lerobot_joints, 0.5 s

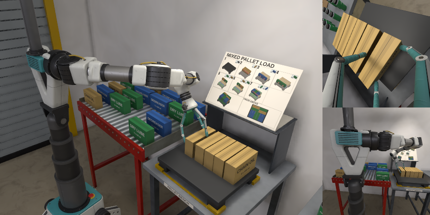R joints 98 69 -118 86 -117 86 120, 473 -605 925, -8 -55 -83, 11 82 -56, 132, tips 0 -42 203, 76 44 199, -75 44 199. Torso joints 424. Base. Camera -514 -1198 1674, 67 59 -46, 66 -75 0
{"j1.pos": 98.4, "j2.pos": 68.9, "j3.pos": -117.7, "j4.pos": 86.0, "j5.pos": -116.6, "j6.pos": 85.9, "j7.pos": 120.4, "grip.pos": 76, "thumb_x.pos": 0.0, "thumb_y.pos": -42.1, "thumb_z.pos": 203.0, "index_x.pos": 76.3, "index_y.pos": 44.1, "index_z.pos": 199.4, "middle_x.pos": -75.5, "middle_y.pos": 44.0, "middle_z.pos": 199.5, "t1.pos": 424.1, "forward.pos": 0.0, "left.pos": 0.0, "turn_left.pos": 0.0}

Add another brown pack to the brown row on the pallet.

{"j1.pos": 98.4, "j2.pos": 68.9, "j3.pos": -117.3, "j4.pos": 86.2, "j5.pos": -116.7, "j6.pos": 86.3, "j7.pos": 120.3, "grip.pos": 74, "thumb_x.pos": 0.0, "thumb_y.pos": -41.3, "thumb_z.pos": 203.1, "index_x.pos": 74.2, "index_y.pos": 41.7, "index_z.pos": 200.3, "middle_x.pos": -76.1, "middle_y.pos": 42.3, "middle_z.pos": 199.5, "t1.pos": 424.1, "forward.pos": -0.1, "left.pos": 0.0, "turn_left.pos": 0.0}
